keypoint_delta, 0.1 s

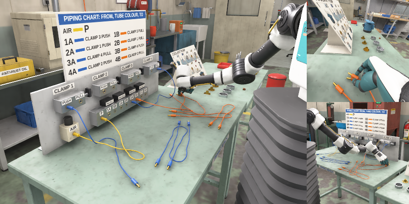R 176 502 1370, -30 88 37, 78 0 62, 3, tips 16 34 124, 16 59 125, 6 44 70, -10 41 64, -20 39 57. Base. Camera 528, 0 38 92, 100 -1 0

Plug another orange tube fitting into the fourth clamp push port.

R491501494508501511520501510t499499501i499504501m501499502r500500502l499499501 B500500500
